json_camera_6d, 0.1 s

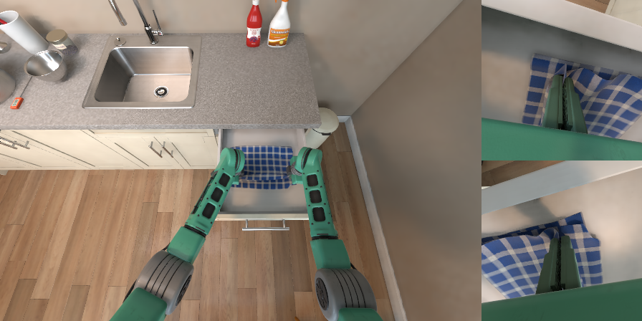R 241 78 851, 0 34 94, 0 94 -34, 3. L -31 81 850, 0 34 94, 0 -94 34, 3. Base. Head 0 69. Camera 849, 0 -36 -93
{"right": {"position": [0.241, 0.078, 0.851], "rotation": [1.000, -0.002, 0.005, 0.003, 0.942, -0.337], "gripper": 0.003}, "left": {"position": [-0.031, 0.081, 0.850], "rotation": [-1.000, 0.002, -0.001, -0.002, -0.941, 0.339], "gripper": 0.003}, "base": [0.000, 0.000, 0.000], "head": [-0.002, 1.201]}

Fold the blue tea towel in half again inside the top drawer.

{"right": {"position": [0.244, 0.093, 0.845], "rotation": [1.000, -0.005, -0.003, 0.003, 0.919, -0.394], "gripper": 0.000}, "left": {"position": [-0.028, 0.095, 0.845], "rotation": [-1.000, 0.002, -0.001, -0.002, -0.918, 0.396], "gripper": 0.005}, "base": [0.000, 0.000, 0.000], "head": [-0.002, 1.200]}
